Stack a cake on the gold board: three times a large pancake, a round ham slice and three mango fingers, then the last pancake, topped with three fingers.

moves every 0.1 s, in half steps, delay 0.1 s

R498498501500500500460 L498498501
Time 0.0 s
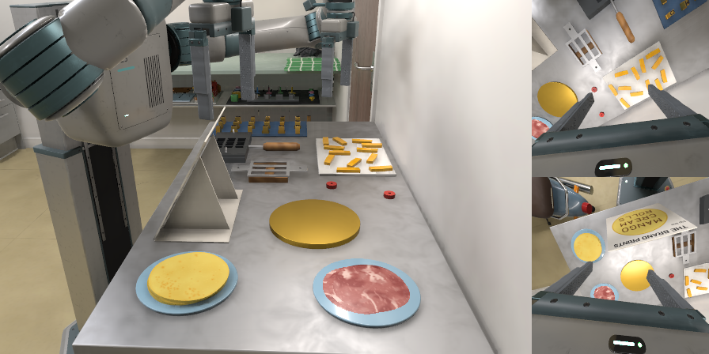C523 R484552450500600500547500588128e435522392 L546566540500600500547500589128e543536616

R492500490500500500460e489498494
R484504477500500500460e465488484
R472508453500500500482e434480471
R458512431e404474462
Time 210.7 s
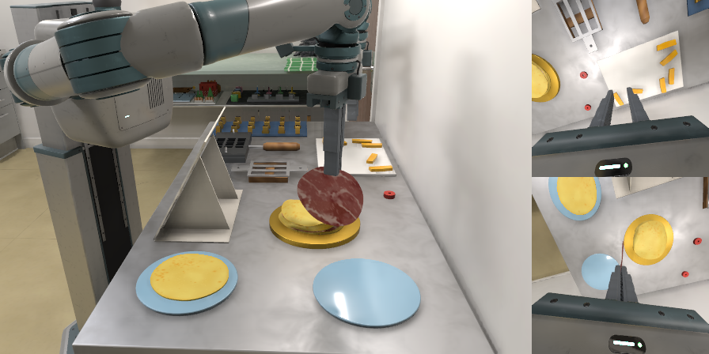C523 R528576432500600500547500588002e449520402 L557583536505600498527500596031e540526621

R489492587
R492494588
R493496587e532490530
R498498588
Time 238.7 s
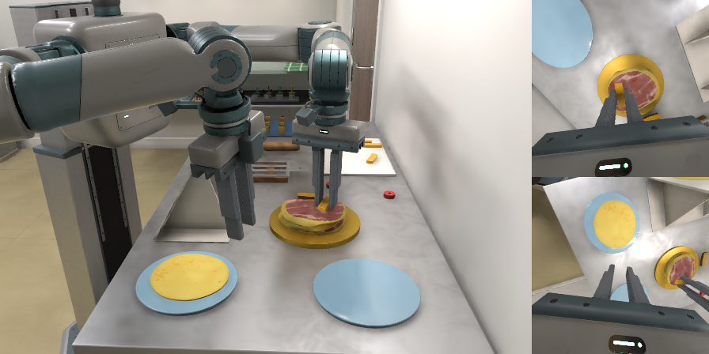C523 R490589406506599513546486587028e403532379 L529606455500600500411500546018e534537540

L499512503
hold
hold
L499500503
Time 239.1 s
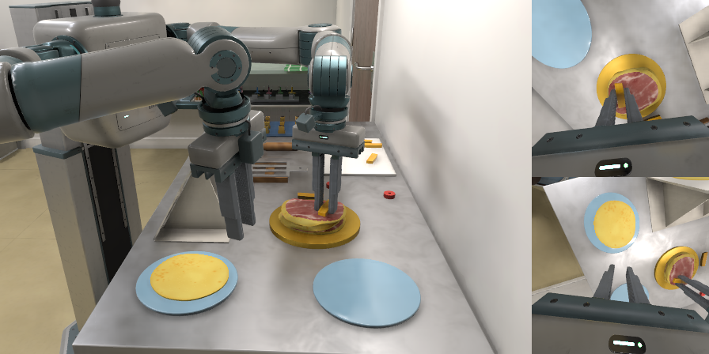C523 R490589406506599513546486587028e403532379 L530607455500600500411500546018e534538540

hold
hold
L499498503500500500515
L499498503500500500511
hold
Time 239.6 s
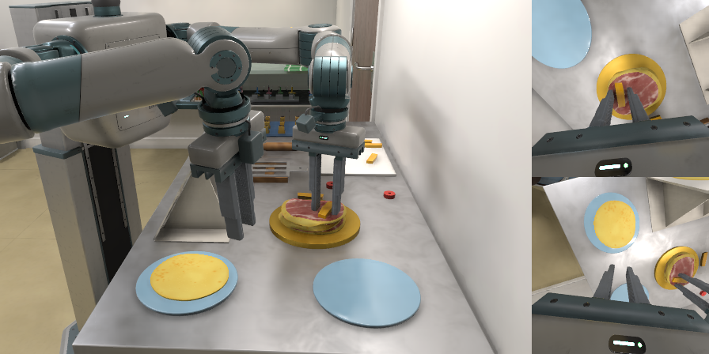C523 R490589406506599513546486587028e403532379 L530607455500600500411500546033e534538540

hold
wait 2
L499494503
L497488503
L499476503
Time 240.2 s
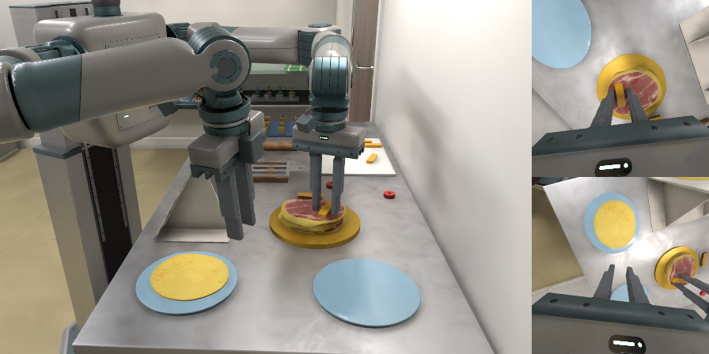C523 R490589406506599513546486587028e403532379 L530607455500600500411500546029e534538540

L499464503
L499460503
L499462503
L500472504
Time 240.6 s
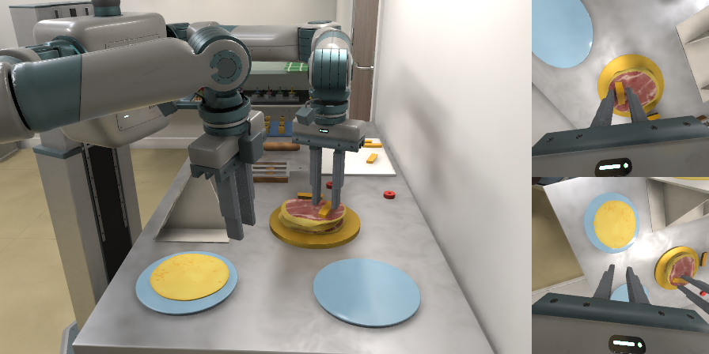C523 R490589406506599513546486587028e403532379 L529603455500600500411500546029e534536540

L499482503
hold
hold
hold
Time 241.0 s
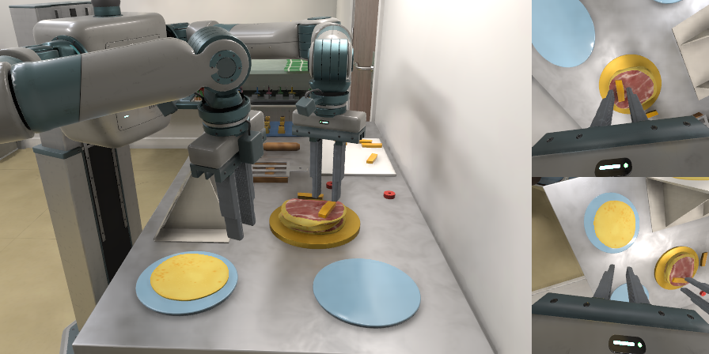C523 R490589406506599513546486587028e403532379 L530600455500600500411500546029e533534540

L499498509500506500497
L498498516500514500500
L496498528500524500507
L495498535500532500500
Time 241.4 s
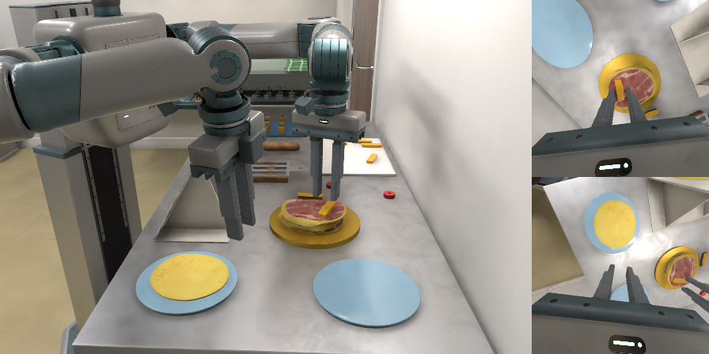C523 R490589406506599513546486587028e403532379 L529600456500600500413500550026e534534541

L494498544500540500500
L492498549500546500500
L494498552500548500500
L492498553501550502500
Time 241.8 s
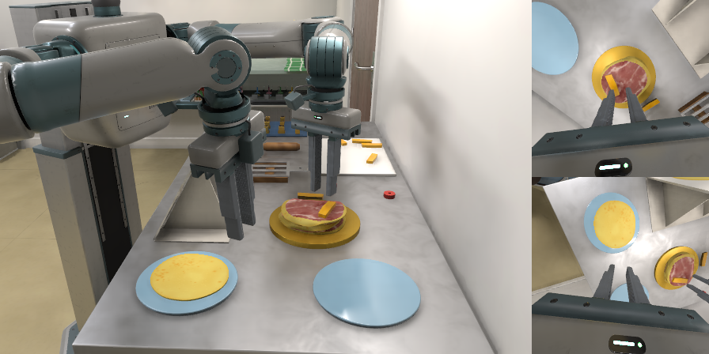C523 R490589406506599513546486587028e403532379 L529600463501600500428501570026e537534548

L494498552501550502500
L494498552501550502500
L492496553500550500500
L492496553500548500500
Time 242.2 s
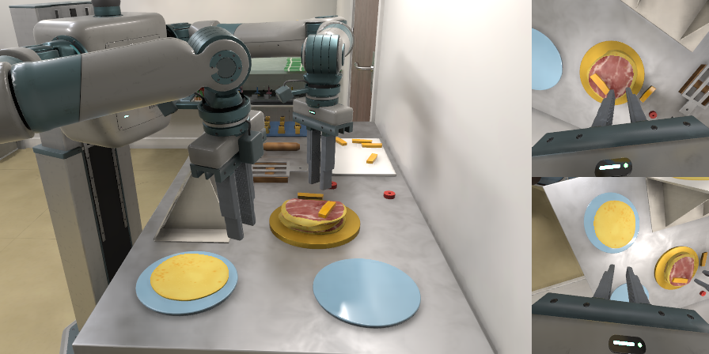C523 R490589406506599513546486587028e403532379 L528600470500600500447500585026e539534554

L492496553500548500500
L495496554500548500500
L494496552502550499500
L494498552503550501500
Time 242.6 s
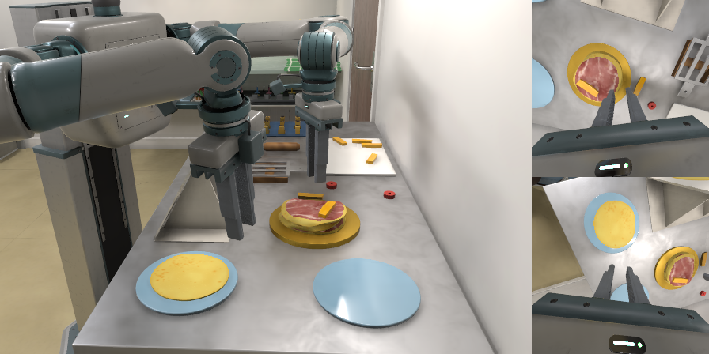C523 R490589406506599513546486587028e403532379 L527600478501600499471501596026e542534561

L493498551503550501500
L492500547501550502500
L494504542500548500500
L494510537500546500500
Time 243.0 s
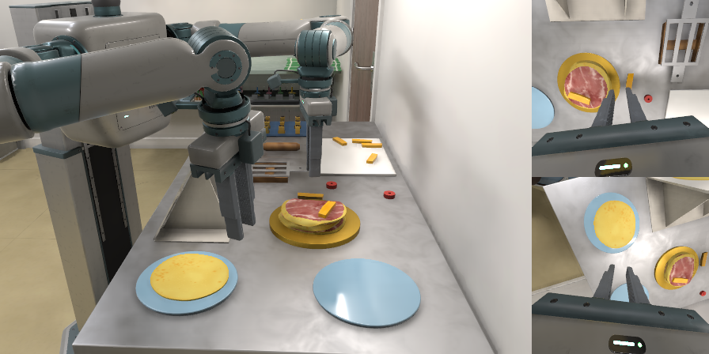C523 R490589406506599513546486587028e403532379 L526600486500600500501500600026e544535569

L495522535500536500500
L495536535500526500500
L496552528500516500500
L498562520e504534514
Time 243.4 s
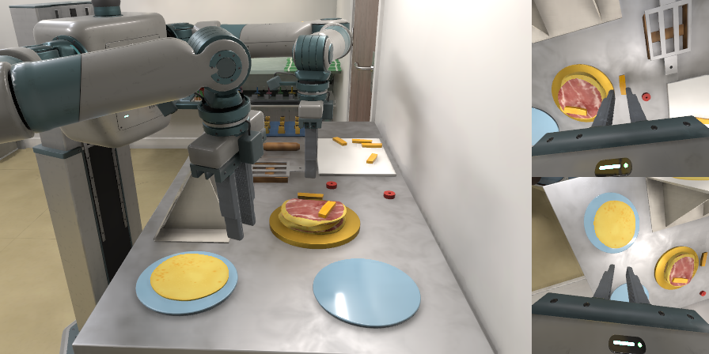C523 R490589406506599513546486587028e403532379 L525603490500600500517500599026e544537573

L498562512
L499556507
L498548505
L499538503
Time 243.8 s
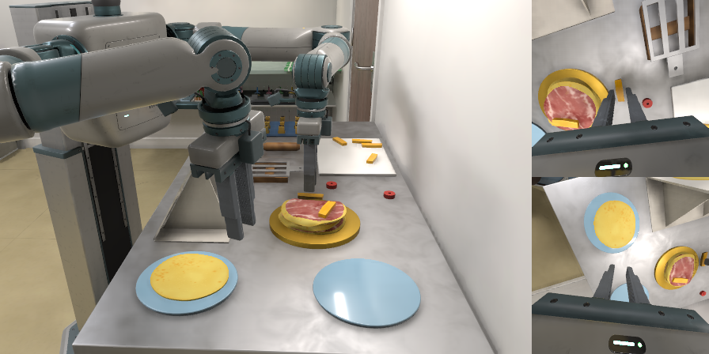C523 R490589406506599513546486587028e403532379 L525614492500600500520500598026e545543575

L499526503
L499518503
L499510503
hold
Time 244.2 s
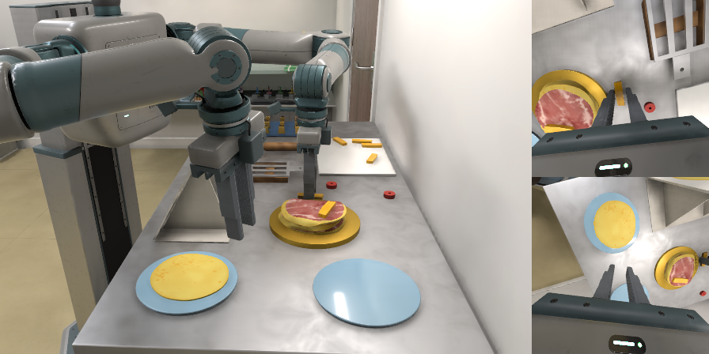C523 R490589406506599513546486587028e403532379 L525618492500600500520500598026e545546575

hold
hold
L501498502500500500496
hold
L499498503500500500496
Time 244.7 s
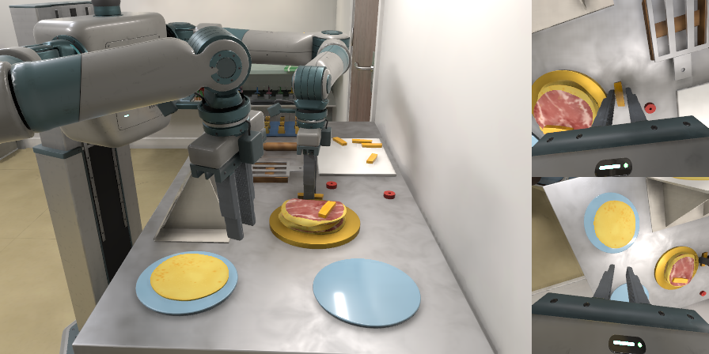C523 R490589406506599513546486587028e403532379 L525618492500600500520500598022e545546575

L499498503
L499498503500500500496
hold
L499498503500500500496
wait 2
L499480503
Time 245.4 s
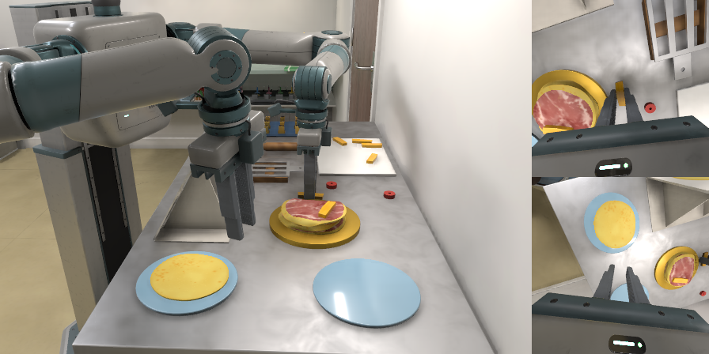C523 R490589406506599513546486587028e403532379 L525618492500600500520500598018e545546575

L499460503
L499430503
L500410500
L498400490500494500500
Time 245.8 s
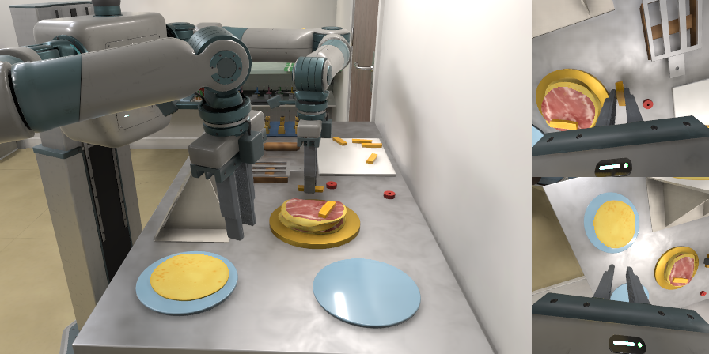C523 R490589406506599513546486587028e403532379 L525612492500600500520500598018e545543575

L497404477500488500500
L495428472500474500500
L495454472500464500500
L497476471500454500500
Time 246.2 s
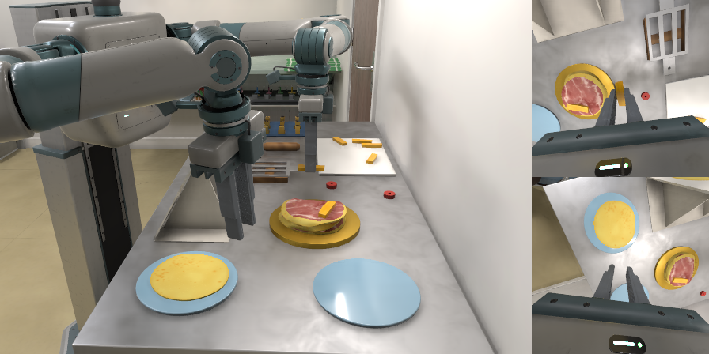C523 R490589406506599513546486587028e403532379 L525598489500600500512500599018e544535572

L496486469500452500500
L496492465500450500500
L494494461498450501500e490490461
L496496458497448499500
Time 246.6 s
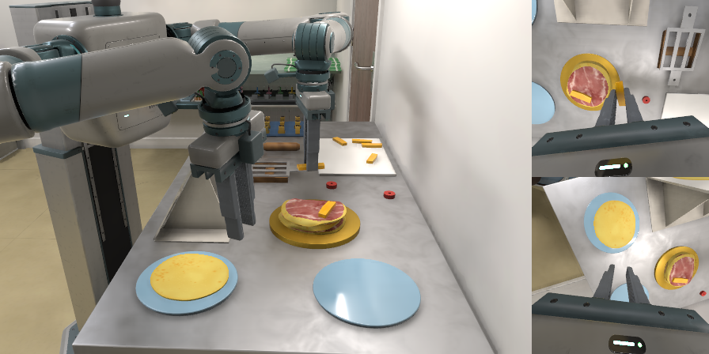C523 R490589406506599513546486587028e403532379 L524596483500600501486499599018e543533567

L496496458497448499500
L496496458499450498500
L496496458500450500500
L496496458500450500500
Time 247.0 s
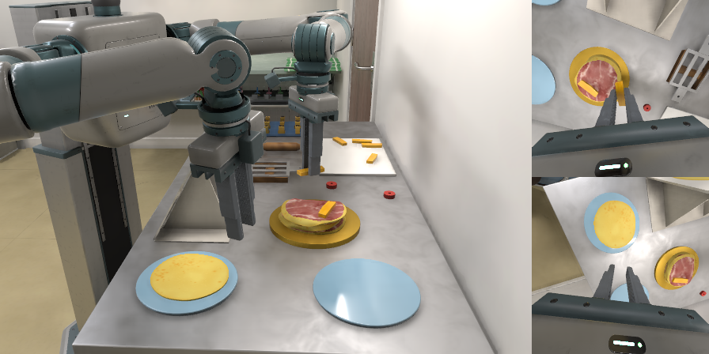C523 R490589406506599513546486587028e403532379 L524596476500600500459500591018e541531561

L496498458498450501500
L494498459497450499500
L495500463497450499500
L495500467499452498500
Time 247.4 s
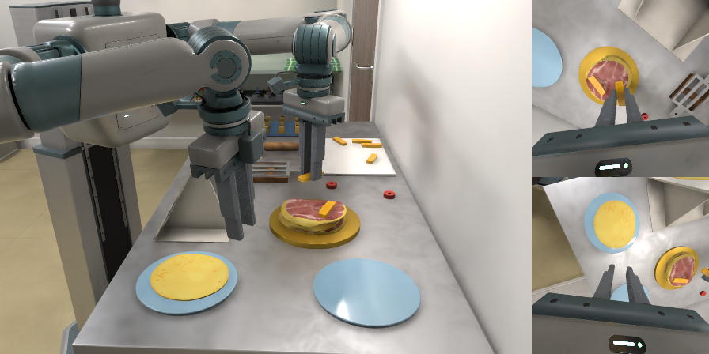C523 R490589406506599513546486587028e403532379 L523596470500600500436500576018e539531554

L497500473500454500500
L497502477500458500500
L497504482498462501500
L497508482497468499500
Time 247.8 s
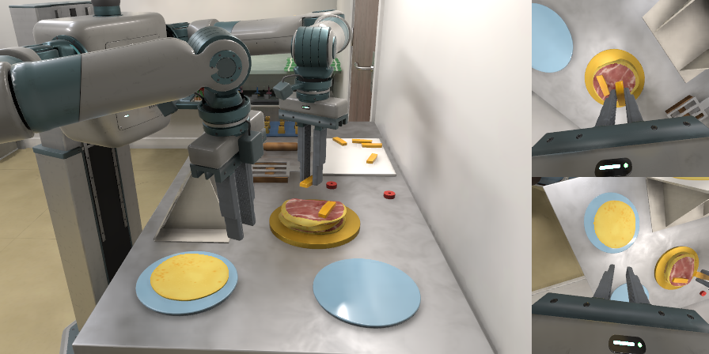C523 R490589406506599513546486587028e403532379 L523596464500600500417500556018e537530549

L497514482499476498500
L496526480
L497536482500492500500
L499540487
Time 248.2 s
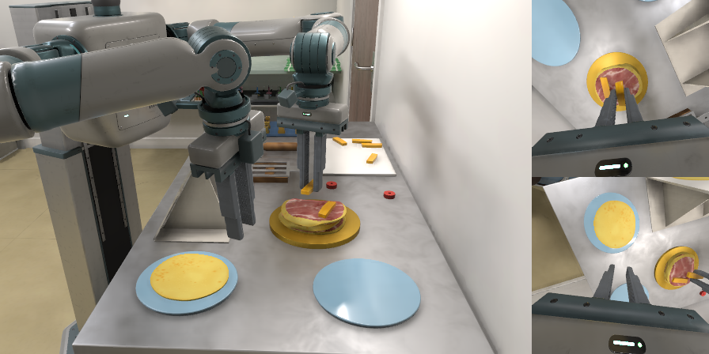C523 R490589406506599513546486587028e403532379 L522600461500600500412500547018e536532545

L500540494
L500534500
L498528501
L499518503
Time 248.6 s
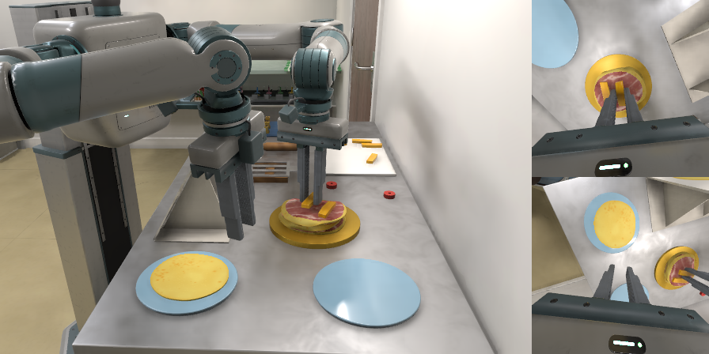C523 R490589406506599513546486587028e403532379 L522605460500600500411500546018e536535544

L499512503
hold
hold
L499500503
